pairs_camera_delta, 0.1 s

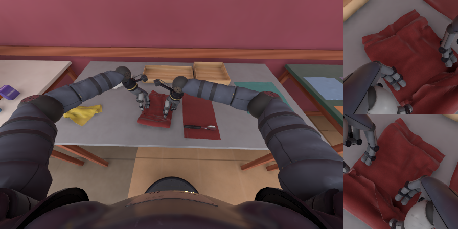R -37 -3 661, -31 88 37, -1 -39 92, 35, tips 15 22 124, 24 72 125, 6 72 125, -10 41 66, -21 39 60. L -163 -42 694, 9 94 32, -34 34 -88, 35, tips 15 -22 124, 23 -71 125, 6 -72 126, -10 -40 66, -21 -39 60. Base. Head 0 54. Camera 584, 0 -58 -81

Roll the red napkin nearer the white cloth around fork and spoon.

R: position x=+5 y=-24 z=-7 rotation rx=+4.6 ry=+1.1 rz=-0.2 thumb thumb_x=+0 thumb_y=+0 thumb_z=+0 index index_x=+0 index_y=+1 index_z=+1 middle middle_x=+0 middle_y=+0 middle_z=+0 ring ring_x=+0 ring_y=+0 ring_z=+0 little little_x=+0 little_y=-1 little_z=+0 | L: position x=+3 y=-25 z=-8 rotation rx=+4.6 ry=+1.0 rz=-0.4 thumb thumb_x=+0 thumb_y=+0 thumb_z=+0 index index_x=+0 index_y=+0 index_z=+0 middle middle_x=+0 middle_y=+0 middle_z=+0 ring ring_x=+0 ring_y=+0 ring_z=+0 little little_x=+0 little_y=+0 little_z=+0 | base forward=+0 left=+0 turn_left=+0.0
